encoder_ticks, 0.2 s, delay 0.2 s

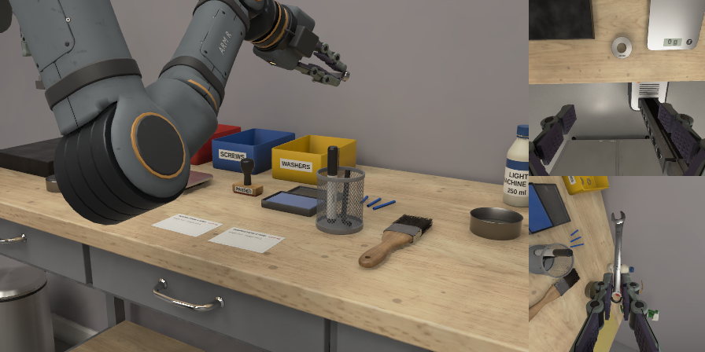R joints -10 26 135 -1 -65 -51, 534 -293 271, 88 -16 -45, 41 -24 88, 11. L joints -14 127 122 115 -59 30, 402 337 286, 0 0 -100, 0 -100 0, 106. Torso joints 880. Camera -275 -721 354, 79 55 -27, 56 -83 -1
1939,2344,3582,2038,1310,1466,11,1894,3489,3441,3356,1371,2389,106,880

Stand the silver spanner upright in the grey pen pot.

1870,2218,3572,1921,1485,977,0,1891,3493,3440,3359,1375,2388,106,880
